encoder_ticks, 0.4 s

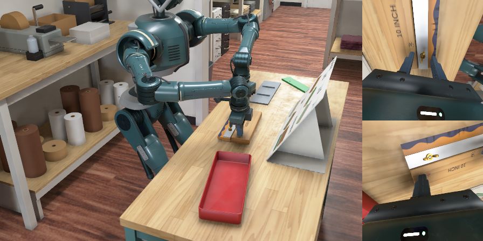R joints 80 49 -81 84 -83 84 -155, 515 -241 38, -4 26 -97, -16 95 26, 0. L joints 100 0 -106 80 -77 77 -20, 443 -70 47, 0 0 -100, -99 11 0, 42. Torso joints 357. Base. Camera 991 -1452 760, -46 76 -46, 86 50 -3
2961,2602,1123,3003,1106,3007,282,0,3183,2051,847,2955,1167,2920,1825,42,357,0,0,2048

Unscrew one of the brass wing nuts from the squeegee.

2959,2601,1121,3000,1104,3005,281,0,3183,2051,848,2954,1168,2920,1826,4,356,0,0,2048
